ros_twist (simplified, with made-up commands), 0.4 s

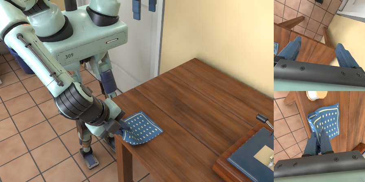R 504 -155 42, 1 56 -83, 2 83 56, 14. L 216 166 236, 0 0 -100, -26 97 0, 91. Camera 906 -421 591, -60 48 -64, 62 78 0

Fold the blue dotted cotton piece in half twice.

right_twist: {linear: {x: 0.000, y: 0.009, z: 0.047}, angular: {x: -0.17, y: 0.00, z: 0.00}}
right_gripper: {position: 0.007}
left_twist: {linear: {x: 0.000, y: 0.000, z: 0.000}, angular: {x: 0.00, y: 0.00, z: 0.00}}
left_gripper: {position: 0.091}
